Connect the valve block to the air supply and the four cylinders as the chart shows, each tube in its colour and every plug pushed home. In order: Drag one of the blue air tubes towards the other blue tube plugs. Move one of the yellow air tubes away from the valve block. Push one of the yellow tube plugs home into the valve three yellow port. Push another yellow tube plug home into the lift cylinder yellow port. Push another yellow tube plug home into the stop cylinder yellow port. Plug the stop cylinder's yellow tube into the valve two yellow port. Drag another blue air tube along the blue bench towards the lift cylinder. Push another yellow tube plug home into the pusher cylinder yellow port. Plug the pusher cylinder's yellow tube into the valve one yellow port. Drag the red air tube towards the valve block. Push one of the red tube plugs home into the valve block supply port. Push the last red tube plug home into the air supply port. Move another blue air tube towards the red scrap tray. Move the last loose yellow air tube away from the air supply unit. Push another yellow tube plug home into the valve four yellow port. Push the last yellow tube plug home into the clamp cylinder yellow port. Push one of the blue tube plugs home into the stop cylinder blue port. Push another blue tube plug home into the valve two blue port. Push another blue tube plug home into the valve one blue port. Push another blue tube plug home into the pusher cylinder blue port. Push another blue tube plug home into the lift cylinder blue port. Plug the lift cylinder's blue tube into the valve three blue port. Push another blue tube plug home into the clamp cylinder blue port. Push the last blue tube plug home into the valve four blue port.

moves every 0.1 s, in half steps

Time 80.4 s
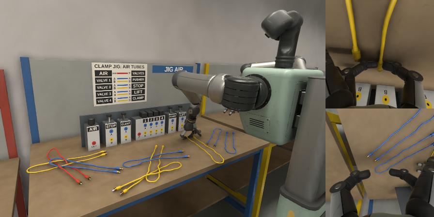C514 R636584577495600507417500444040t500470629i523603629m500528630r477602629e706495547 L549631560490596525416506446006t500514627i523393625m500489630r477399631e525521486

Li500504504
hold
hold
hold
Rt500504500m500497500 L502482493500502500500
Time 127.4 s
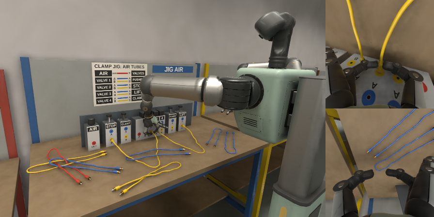C514 R633584582495600507417500445024t500478629i523600632m500520630r477599632e704498551 L489621553519593533418533454006t500514627i523398630m500490630r477397628e489526459

hold
hold
L497498505
L495498510499502503500
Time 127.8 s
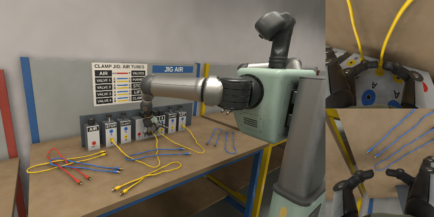C514 R633584582495600507417500445024t500478629i523600632m500520630r477599632e703498551 L489621553519593532418533454006t500514627i523398630m500490630r477397628e489526459

L493498511
L493496513
L492496513
L490496516
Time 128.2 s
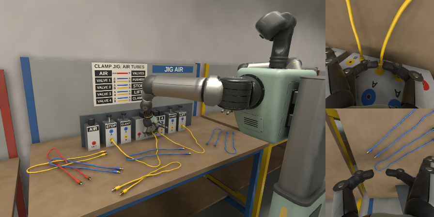C514 R633584581495600508417500445024t500478629i523600632m500520630r477599632e703498551 L488621554519593532417532454006t500514627i523398630m500490630r477397628e491526462

hold
Li500499499
hold
Lr500501501
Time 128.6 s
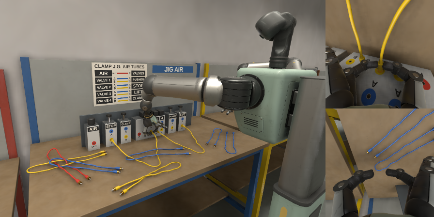C514 R633584582495600507417500445024t500478629i523600632m500520630r477599632e703498551 L488621554519593532417532455006t500514627i523399630m500490630r477397628e491526462

Lr500503503
Lr500505505
hold
hold
